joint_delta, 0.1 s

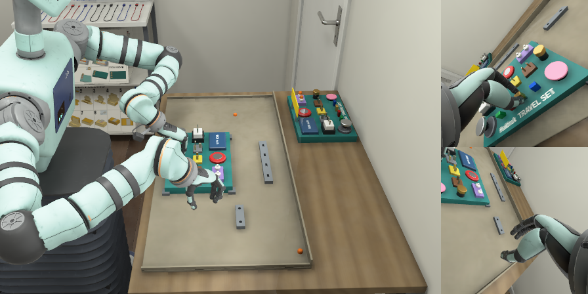R joints 38 82 -22 119 99 -71 33, 483 -288 948, 0 0 -100, 85 52 0, 39, tips 12 14 105, 18 65 106, 4 65 105. L joints 77 30 -77 125 82 -135 157, 403 8 857, 4 1 -100, -100 -7 -4, 0, tips 12 -30 104, 14 -46 106, 6 -38 53. Torso joints 206. Base. Camera 513 -1069 1670, 1 81 -59, 100 -2 -1

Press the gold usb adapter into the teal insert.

Rt500500500i500500500m500499500 L500499499498501499503501t503485495i503514495m500501501 B500500500
